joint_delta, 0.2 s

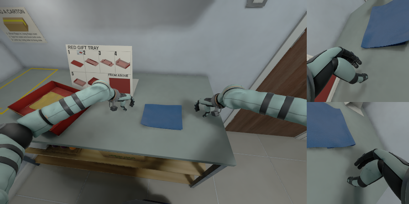R joints 81 61 -82 94 88 -46 33, 583 -169 826, -6 -1 -100, 81 58 -5, 35, tips 13 16 104, 18 63 105, 3 63 106. L joints 53 59 -44 95 84 -63 22, 579 220 821, 0 0 -100, -81 59 0, 28, tips 13 -19 105, 18 -60 105, 3 -59 105. Torso joints 194. Base. Head 8 36. Camera 178 12 1313, 67 11 -73, 14 -99 -3

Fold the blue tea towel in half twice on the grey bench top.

R524470492489471459617499t500500500i500500500m500500500 L519478488500447477602499t500500500i500499500m500500500 B500500500
